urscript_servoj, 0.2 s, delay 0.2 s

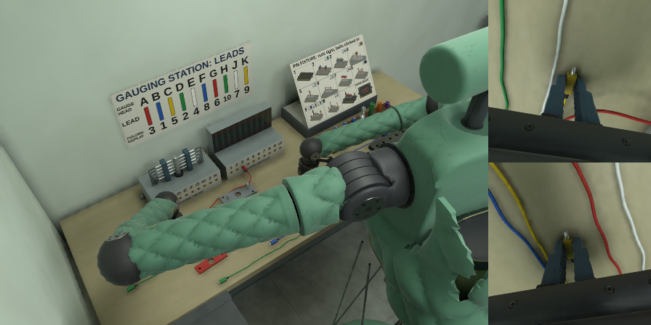R joints 60 18 -97 102 -123 80 -2, 572 119 15, 0 0 -100, -100 -2 0, 11. L joints 3 85 -42 103 -106 54 -53, 496 685 15, 0 0 -100, 96 29 0, 14. Torso joints 930. Base. Camera -453 634 1332, 68 -17 -72, -29 -96 -5
servoj([1.0387, 0.3127, -1.7013, 1.7756, -2.1389, 1.4043, -0.0436]) # right
rq_move(229) # right
servoj([0.0509, 1.4885, -0.7249, 1.7896, -1.8450, 0.9357, -0.9335]) # left
rq_move(224) # left
set_torso([0.930])
set_base([0.000, 0.000, 0.0000])

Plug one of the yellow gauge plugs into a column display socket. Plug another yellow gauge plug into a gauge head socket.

servoj([1.0467, 0.3155, -1.6959, 1.7889, -2.1309, 1.4146, -0.0388]) # right
rq_move(255) # right
servoj([0.0516, 1.5035, -0.7226, 1.8021, -1.8355, 0.9369, -0.9304]) # left
rq_move(255) # left
set_base([0.000, 0.000, -0.0002])
